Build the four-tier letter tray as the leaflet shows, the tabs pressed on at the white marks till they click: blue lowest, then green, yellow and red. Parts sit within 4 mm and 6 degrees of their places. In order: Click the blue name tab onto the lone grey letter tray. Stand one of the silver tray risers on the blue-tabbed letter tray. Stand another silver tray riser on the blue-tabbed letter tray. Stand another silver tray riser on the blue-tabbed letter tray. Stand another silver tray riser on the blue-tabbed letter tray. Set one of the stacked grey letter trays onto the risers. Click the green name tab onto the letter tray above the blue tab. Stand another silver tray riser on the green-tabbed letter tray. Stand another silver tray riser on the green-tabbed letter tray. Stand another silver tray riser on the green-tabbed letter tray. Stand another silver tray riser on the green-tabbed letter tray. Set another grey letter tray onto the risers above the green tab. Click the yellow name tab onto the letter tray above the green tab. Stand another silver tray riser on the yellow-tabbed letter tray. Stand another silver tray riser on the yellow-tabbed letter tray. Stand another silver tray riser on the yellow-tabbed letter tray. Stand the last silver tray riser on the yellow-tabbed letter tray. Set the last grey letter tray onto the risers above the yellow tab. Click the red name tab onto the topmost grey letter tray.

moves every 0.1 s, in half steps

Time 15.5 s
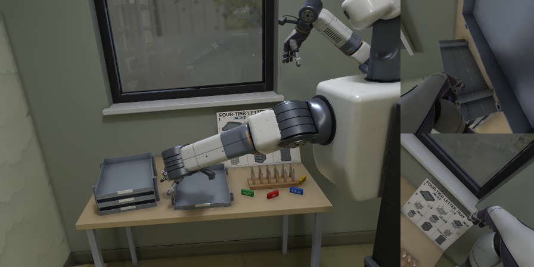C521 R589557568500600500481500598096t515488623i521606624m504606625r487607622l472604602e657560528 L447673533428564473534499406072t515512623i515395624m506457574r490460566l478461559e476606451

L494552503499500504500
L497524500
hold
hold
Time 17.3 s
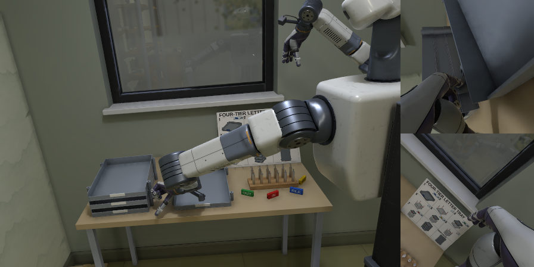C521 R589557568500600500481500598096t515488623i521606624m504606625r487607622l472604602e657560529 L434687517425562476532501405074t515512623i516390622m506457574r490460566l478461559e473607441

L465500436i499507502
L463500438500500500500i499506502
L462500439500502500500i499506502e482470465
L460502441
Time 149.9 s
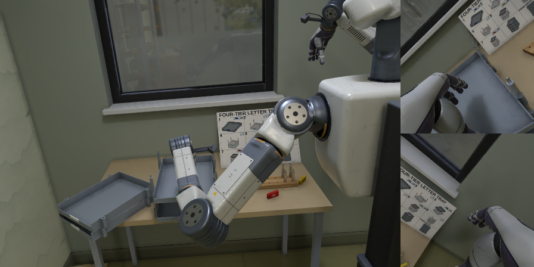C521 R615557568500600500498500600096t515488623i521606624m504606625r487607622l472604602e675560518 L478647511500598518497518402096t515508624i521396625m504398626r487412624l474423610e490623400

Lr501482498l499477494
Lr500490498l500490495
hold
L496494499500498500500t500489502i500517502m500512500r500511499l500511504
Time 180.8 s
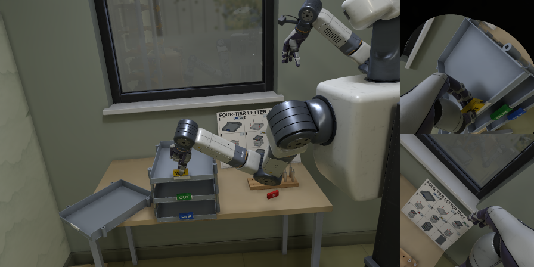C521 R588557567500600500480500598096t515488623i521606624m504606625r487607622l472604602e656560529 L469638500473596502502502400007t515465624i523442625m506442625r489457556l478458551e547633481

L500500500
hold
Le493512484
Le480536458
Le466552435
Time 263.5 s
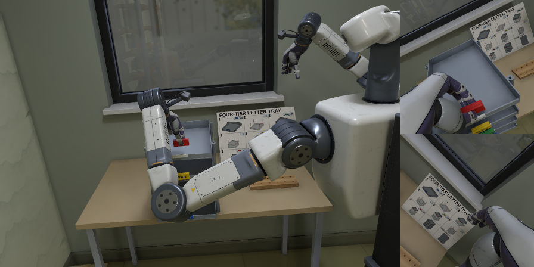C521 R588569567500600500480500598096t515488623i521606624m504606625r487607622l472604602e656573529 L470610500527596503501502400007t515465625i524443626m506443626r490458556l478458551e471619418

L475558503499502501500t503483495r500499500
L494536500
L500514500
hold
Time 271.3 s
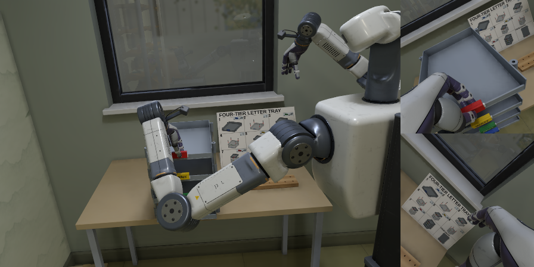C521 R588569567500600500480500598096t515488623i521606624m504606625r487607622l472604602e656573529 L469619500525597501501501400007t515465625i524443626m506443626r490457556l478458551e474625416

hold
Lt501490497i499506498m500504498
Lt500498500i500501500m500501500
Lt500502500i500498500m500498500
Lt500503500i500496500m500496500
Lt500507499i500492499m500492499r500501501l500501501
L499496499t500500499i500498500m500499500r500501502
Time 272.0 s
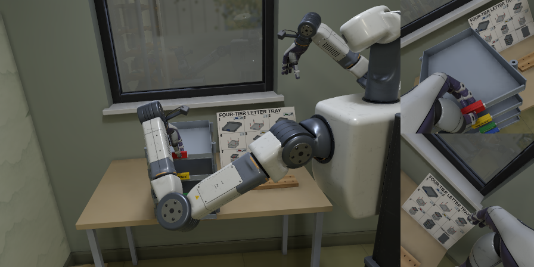C521 R588569567500600500480500598096t515488623i521606624m504606625r487607622l472604602e656573529 L469619500525597501501501400016t515469625i524439626m507438626r490457556l478459551e474625416

L499476496500498500500t500508500i500491500m500492500r500503503l501502505
L497454486500494500500t500511500i499489500m500489500r500501506l500500504
L497450452500480500500t500510500r500500504l501501503e497488475
L496466417500468500500r500500503l500500502e510504439
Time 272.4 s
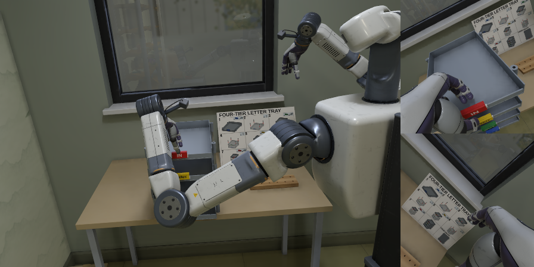C521 R588569568500600500480500598096t515488623i521606624m504606625r487607622l472604602e656573529 L469613498525597502504501400034t515478625i524429626m507429626r490460561l478460555e473622414

L493494394500460500500r500500502e527524414
L490518388499458499500r500500502l500500502e543534401
L490542394499458499500r500500502e560538393
L492558404499462499500r500500502l501500502e572544400
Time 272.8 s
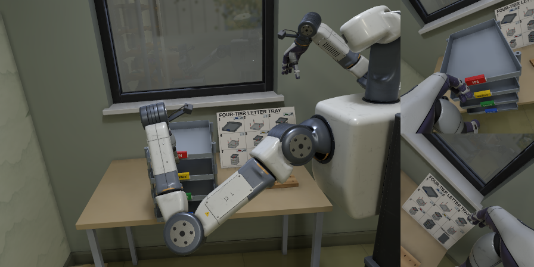C521 R588569567500600500480500598096t515488623i521606624m504606625r487607622l472604602e656573529 L467614475523597510535501406040t515481624i523426626m507425626r490459564l478461558e481629396

L496576422499470501500e581556422
L496588442499478501500
L497580469499486499500l500500501
L499560487499494499500
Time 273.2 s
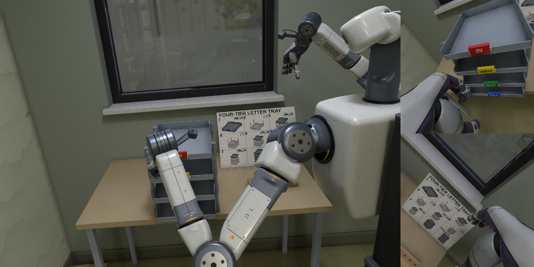C521 R588569567500600500480500598096t515488623i521606624m504606625r487607622l472604602e656573529 L466630463521597513550501414040t515481624i523426626m507425626r490459566l479460559e497640384

L500534497
hold
hold
hold
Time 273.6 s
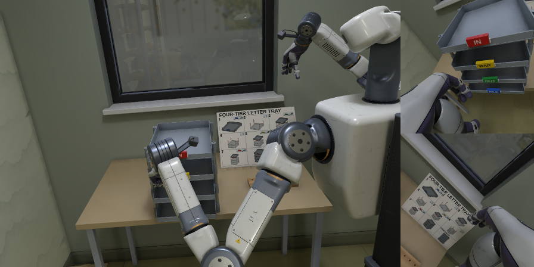C521 R588569567500600500480500598096t515488623i521606624m504606625r487607622l472604602e656573529 L466634462521597513551501414040t515481624i523426626m507425626r490459566l478461560e500642382

hold
hold
hold
hold
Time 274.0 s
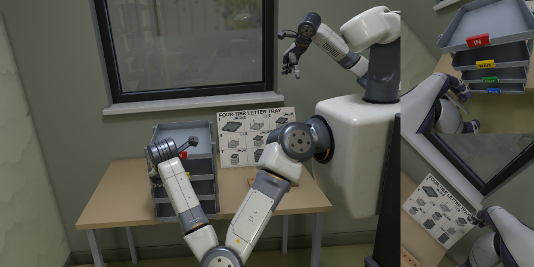C521 R588569567500600500480500598096t515488623i521606624m504606625r487607622l472604602e656573529 L466634462521597513551501414040t515481624i523426626m507425626r490459566l478461560e500642382

hold
hold
hold
hold
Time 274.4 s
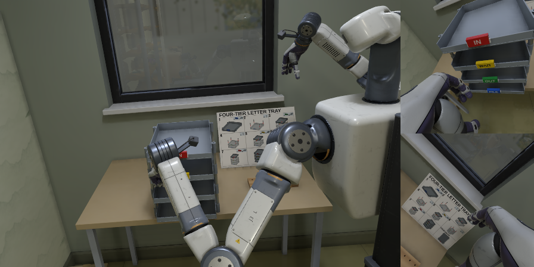C521 R588569567500600500480500598096t515488623i521606624m504606625r487607622l472604602e656573529 L466634462521597513551501414040t515481624i523426626m507425626r490459566l478461560e500642382

done
